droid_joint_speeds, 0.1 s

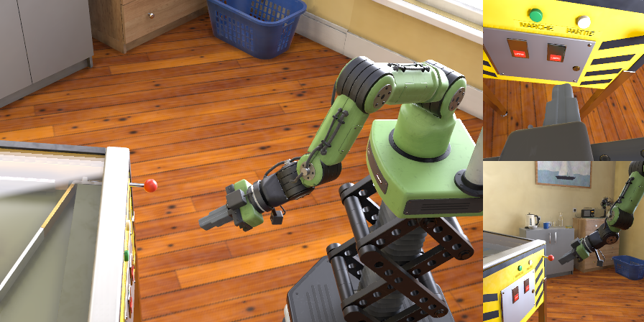R joints -38 61 -4 104 32 -28 24, 553 191 882, 82 -3 -57, 15 -95 27, 0. Torso joints 230. Camera 628 1159 1875, -11 -76 -64, -99 10 6

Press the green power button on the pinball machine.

[0.59, 0.21, 0.15, -0.35, -0.76, -0.35, 0.32, 1.00, 0.000]
